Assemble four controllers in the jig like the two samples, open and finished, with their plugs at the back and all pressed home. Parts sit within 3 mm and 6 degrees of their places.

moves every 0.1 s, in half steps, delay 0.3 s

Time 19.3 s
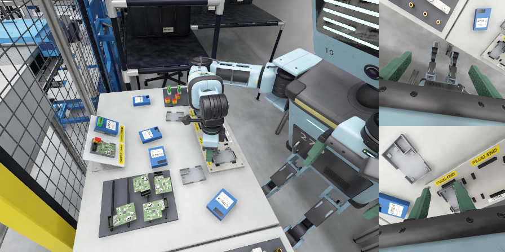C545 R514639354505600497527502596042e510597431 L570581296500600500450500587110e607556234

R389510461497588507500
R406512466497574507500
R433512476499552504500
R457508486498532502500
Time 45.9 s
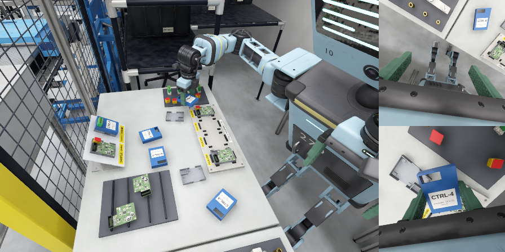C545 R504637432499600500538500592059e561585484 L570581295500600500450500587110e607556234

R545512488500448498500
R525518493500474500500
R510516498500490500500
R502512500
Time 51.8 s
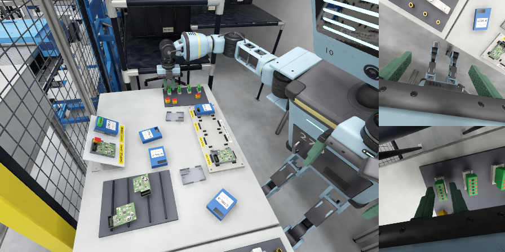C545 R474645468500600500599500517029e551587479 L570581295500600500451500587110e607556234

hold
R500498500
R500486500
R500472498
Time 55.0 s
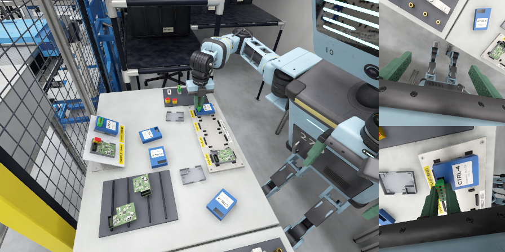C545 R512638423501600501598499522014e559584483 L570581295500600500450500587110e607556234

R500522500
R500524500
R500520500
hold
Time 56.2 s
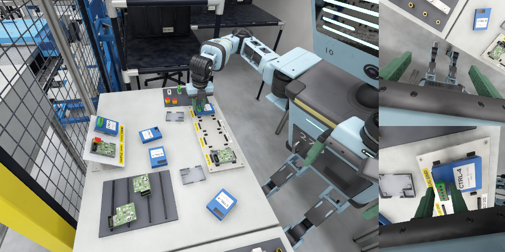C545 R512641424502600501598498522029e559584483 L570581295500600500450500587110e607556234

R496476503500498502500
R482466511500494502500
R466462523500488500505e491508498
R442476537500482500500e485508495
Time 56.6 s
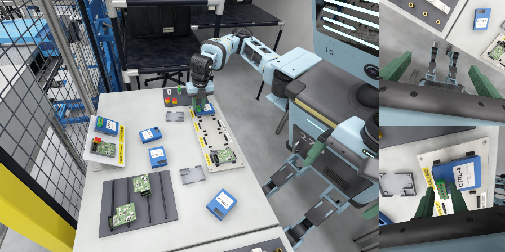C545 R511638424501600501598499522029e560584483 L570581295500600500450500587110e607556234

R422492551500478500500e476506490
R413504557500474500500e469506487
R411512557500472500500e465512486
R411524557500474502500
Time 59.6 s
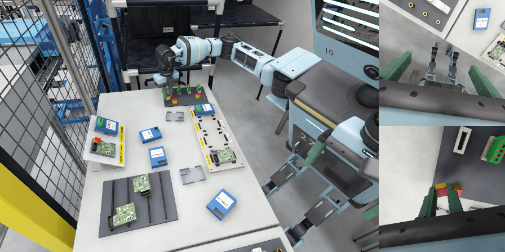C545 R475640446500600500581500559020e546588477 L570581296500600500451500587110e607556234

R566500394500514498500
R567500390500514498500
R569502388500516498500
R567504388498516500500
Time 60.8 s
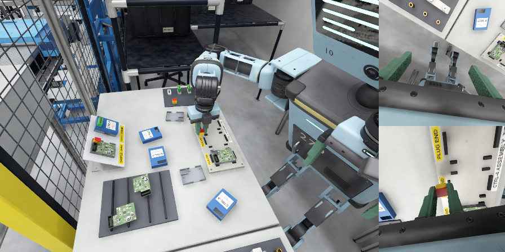C545 R517641379500600501596500530020e522595455 L570581295500600500451500587110e607556234

R523504469
R508502488
hold
R500500498
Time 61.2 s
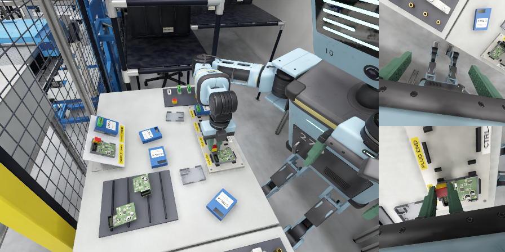C545 R526642366500600500597500523020e514598441 L570581295500600500451500587110e607556234

hold
R500500500
hold
hold
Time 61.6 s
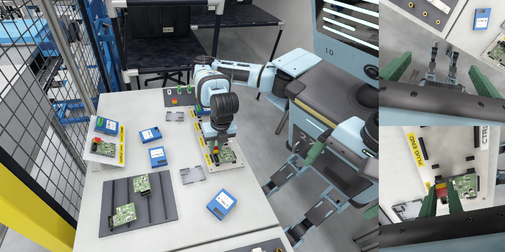C545 R526642365500600500597500523020e514598440 L570581295500600500451500587110e607556234

R500502500500502502500
R502506500
R502510502
R502510502
R500512500
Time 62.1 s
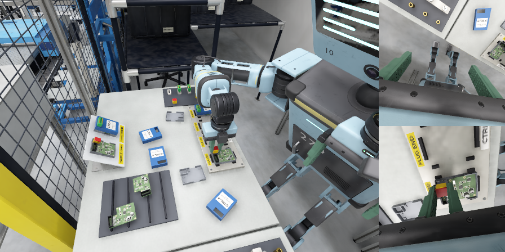C545 R526643365500600500598500522020e514599440 L570581295500600500450500587110e607556234

R500512500
R502510500
R502508498
hold
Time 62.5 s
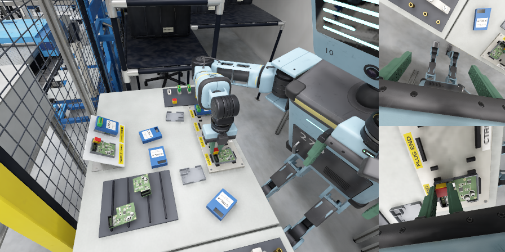C545 R527645365500600500598500522020e514600441 L570581295500600500450500587110e607556234

R500502500
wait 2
R500502500502500500514
R500502500502500500513
hold
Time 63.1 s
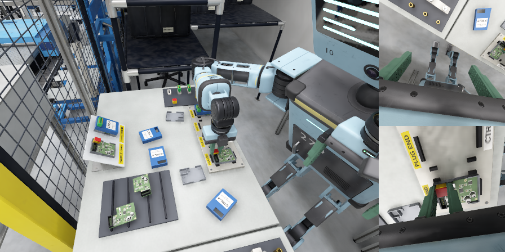C545 R527646365500600500598500522020e514600440 L570581295500600500451500587110e607556234

hold
R500492500
R500480500
R501466494500502500500
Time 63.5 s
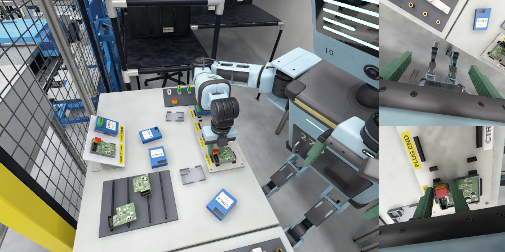C545 R527646365500600501598500522033e514600440 L570581295500600500451500587110e607556234

R501458486500508500500
R501464459500524500540
R500482425500544500500
R501498396500560500500e467500388
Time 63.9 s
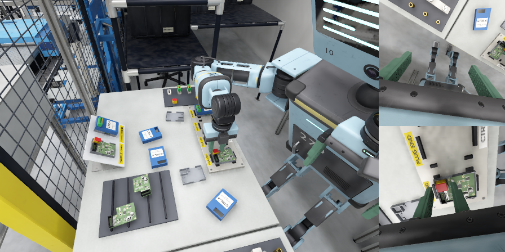C545 R527640364500600501598500519033e513598438 L570581296500600500451500587110e607556234

R502506380500570500500e473500375
R503512373498574500500e485504373
R503520371498574500500
R501526386498566500500
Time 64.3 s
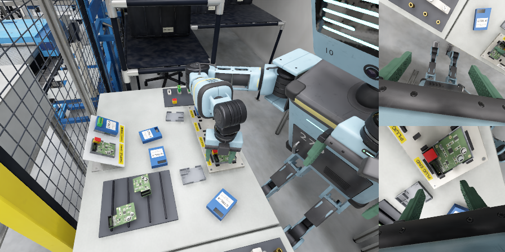C545 R528638343500600501598500478073e507598415 L570581295500600500450500587110e607556234

R500528413498552502500
R500522445498534502500
R500514476
R499506494498504500500
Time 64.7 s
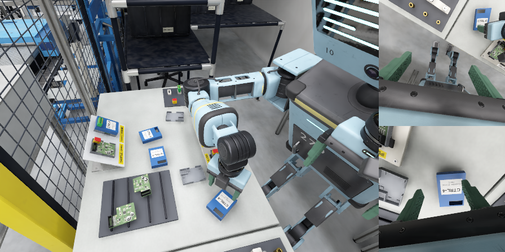C545 R529643319500600501576500435073e508600392 L570581295500600500450500587110e607556234

R498502498
hold
hold
hold
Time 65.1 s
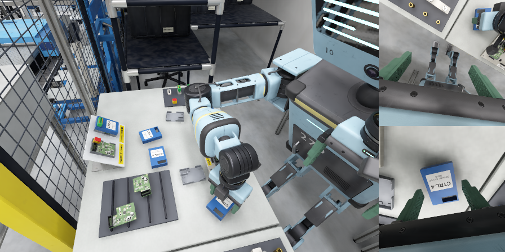C545 R529645316500600500571500430073e508601389 L570581296500600500451500587110e607556234

R500510502
R500520502500498500500
R500526502
R500526500
R500520500
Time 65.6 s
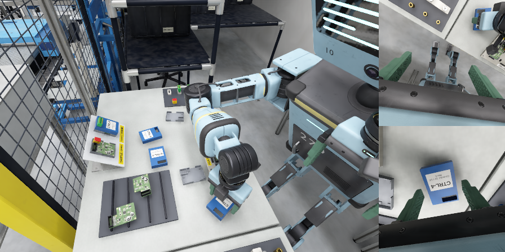C545 R529646316500600500571500430073e508603390 L570581295500600500451500587110e607556234

R500514500
hold
hold
R500500500500500500476
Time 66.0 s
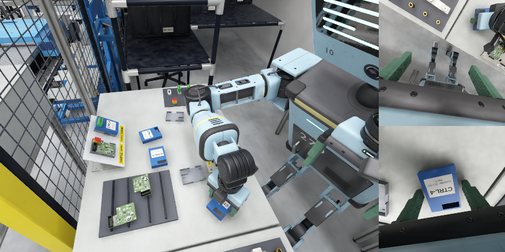C545 R529651316500600500572500431073e509605390 L570581295500600500450500587110e607556234

hold
hold
hold
R500498500
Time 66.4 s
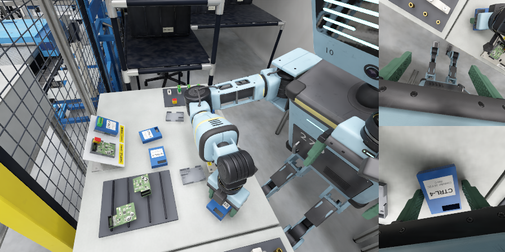C545 R529652316500600500572500431063e509605390 L570581295500600500450500587110e607556234

R500494500
R501486504500502500500
R501470518500506500500
R505454536500512500500
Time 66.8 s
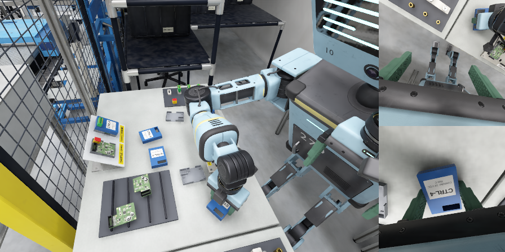C545 R529651316500600500572500431059e509605390 L570581295500600500451500587110e607556234

R508448564500522500500e489470553
R512450585500530500500e489452575
R514466597502534500500e494458589
R517484603502536498500e503480595
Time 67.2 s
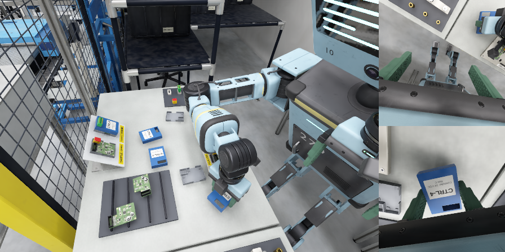C545 R529642324500600499565500424059e507600397 L570581295500600500451500587110e607556234

R515498605502538498500e511496602
R513506603502538500500
R513510591502532500500
R511512573502526498500
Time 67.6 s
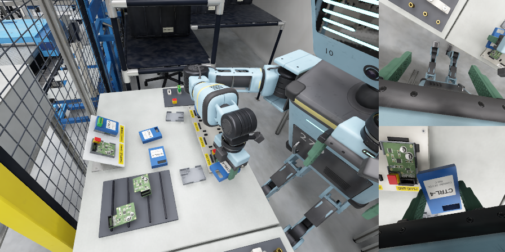C545 R532638346500600499542500409059e507595418 L570581295500600500451500587110e607556234

R506512546500516498500
R502510524500508500500
hold
R500504502
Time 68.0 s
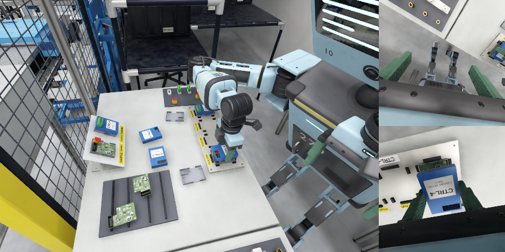C545 R534640361500600499524499403059e511596435 L570581296500600500451500587110e607556234

hold
hold
hold
R502504500
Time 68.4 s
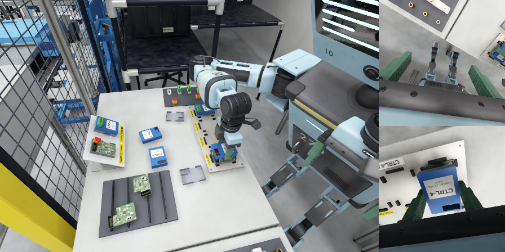C545 R534641363500600500523500403059e512596436 L570581295500600500450500587110e607556234

R502510498500500498500
R502512498
R500510498
R502510500
R502512500
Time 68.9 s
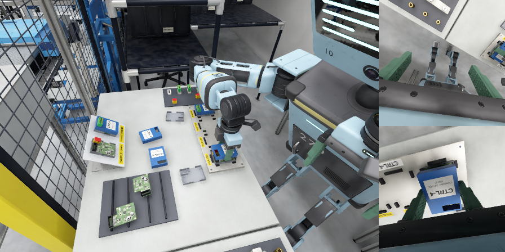C545 R534643362501600500523500403059e512597436 L570581295500600500451500587110e607556234

R502512500
R500512500
R500516500
R500516500
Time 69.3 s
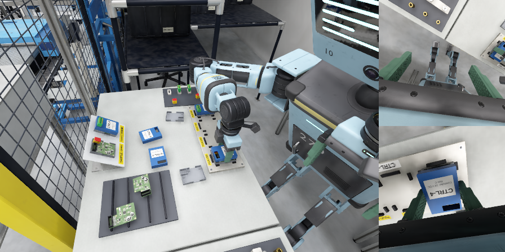C545 R535645362501600500523500403059e512598436 L570581295500600500451500587110e607556234

R500514500
hold
hold
R500506500
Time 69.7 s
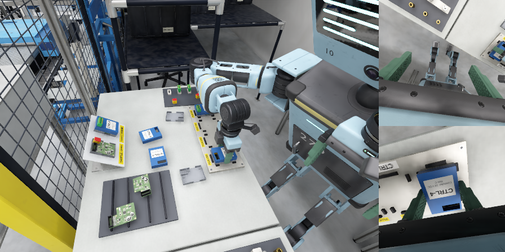C545 R535646362500600500523500403059e512599436 L570581296500600500451500587110e607556234

R500498500500500498515
hold
R500498500
hold
R500496500
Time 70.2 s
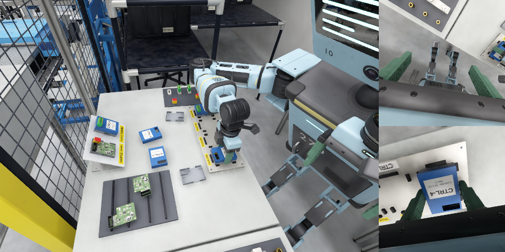C545 R535646362501600500523499403074e512599436 L570581295500600500450500587110e607556234

R500488500
R497474496
R488448480500494500500e489470474
R478428457500488500500e481460453
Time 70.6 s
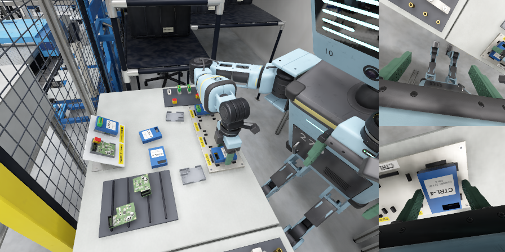C545 R535645362501600500523499403074e512598436 L570581295500600500450500587110e607556234

R465438433500484500500
R457464419502478502500
R453488409500476502500
R452504407500476500500
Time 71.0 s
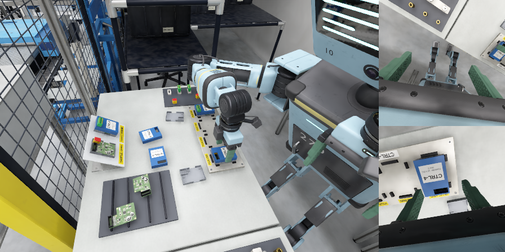C545 R530632353501600499530499405074e509592426 L570581296500600500450500587110e607556234

R453512413500476500500
R457512422498480502500
R472508446498486502500
R485506472
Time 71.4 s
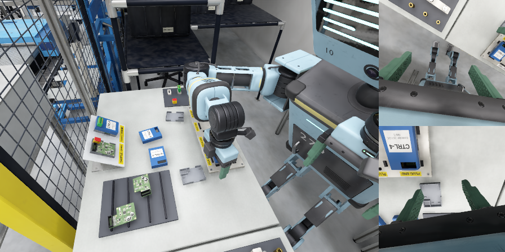C545 R520632334501600501547500412074e506592408 L570581295500600500451500587110e607556234

R492504489498498502500
hold
hold
hold
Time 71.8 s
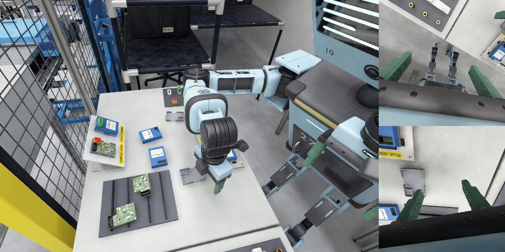C545 R516633326500600500553500415074e506593401 L570581295500600500451500587110e607556234

B500500498
B500500490
B501500480
B502500469
B502500459
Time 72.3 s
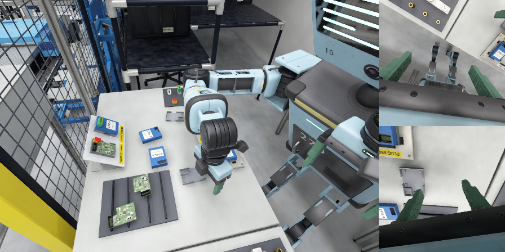C545 R516633326500600500553500415074e507593402 L570581296500600500451500587110e605556235

B502499450
B503499442
B504499436
R500500500 B504500430
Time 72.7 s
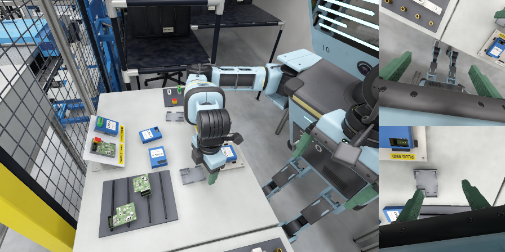C545 R513633339500600500544500410074e512593417 L563581302500600500460500592110e590556239

B503500425
B503499422
B504499421
B504499421
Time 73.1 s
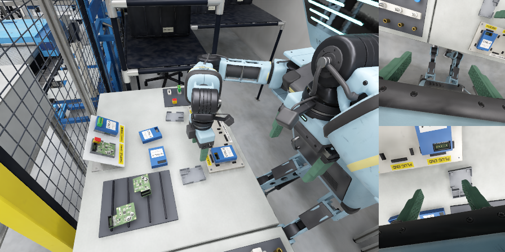C545 R510633363500600500525500403074e525593441 L551581318500600500479500598110e564556251

B504499422
B504499425
B503500430
B503500436
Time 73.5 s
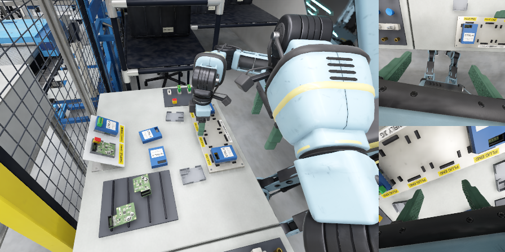C545 R513633393500600500501500400074e546593465 L543581339500600500503500600110e539556270

B503499442
B503499450
B502500459
B501500469
